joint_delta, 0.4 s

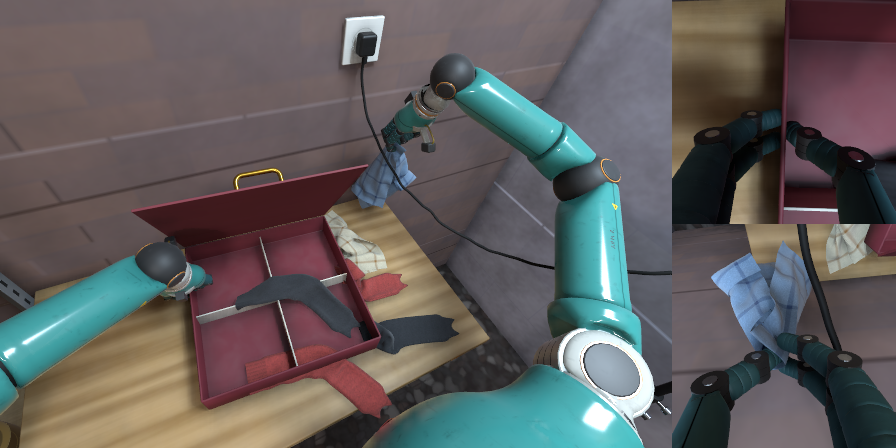R joints 126 77 -64 89 84 -91 -46, 653 -283 1001, 47 -3 -88, 6 100 0, 0, tips 0 -9 145, 12 2 147, -12 1 145. L joints 128 80 -100 111 -100 59 -33, 592 237 788, 38 -4 -92, -11 -99 -1, 0, tips 0 7 145, 12 -8 146, -12 -7 146. Torso joints 308. Base. Camera 149 163 1447, 56 -35 -75, -44 -89 8

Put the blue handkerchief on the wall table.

Rt500515493i500487494m500491496 L500521500523494511526500t500473483i500525485m500525485 B500500500
